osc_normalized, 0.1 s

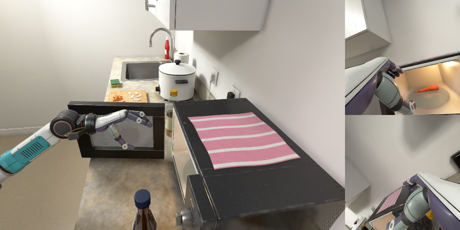R 437 46 1284, 23 97 -10, 97 -21 15, 93, tips 15 -10 122, 21 103 119, 4 105 123, -13 105 119, -28 101 98. L 451 482 1137, 74 -26 -62, -67 -33 -66, 76, tips 15 -2 122, 21 -93 122, 4 -93 123, -12 -94 120, -28 -93 103. Camera 452 -35 1524, 17 84 -52, 98 -18 3

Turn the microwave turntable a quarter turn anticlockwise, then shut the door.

[0.000, 0.000, 0.000, 0.000, 0.000, 0.000, -1.00, 0.000, 0.000, 0.000, 0.000, 0.000, 0.000, 0.000, 0.000, 0.000, 0.000, 0.000, 0.000, 0.000, 0.000, 0.000, 0.067, -0.021, -0.086, 0.008, 0.001, 0.001, -1.00, 0.000, 0.022, 0.000, 0.000, -0.021, -0.010, 0.000, -0.022, 0.000, 0.000, -0.032, 0.001, 0.005, -0.010, -0.009]
